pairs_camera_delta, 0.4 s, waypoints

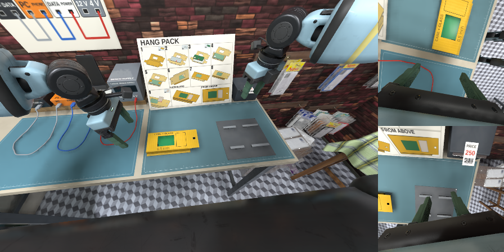R 236 -127 483, 0 54 84, 91 -34 22, 48. L -218 20 440, 21 59 78, 11 78 -61, 97. Base. Head -6 52. Camera 450, 0 -62 -79

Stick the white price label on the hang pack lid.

R: position x=+66 y=-62 z=+76 rotation rx=-5.9 ry=+10.5 rz=+14.7 | L: position x=+0 y=+0 z=+0 | base forward=+0 left=+0 turn_left=+0.0
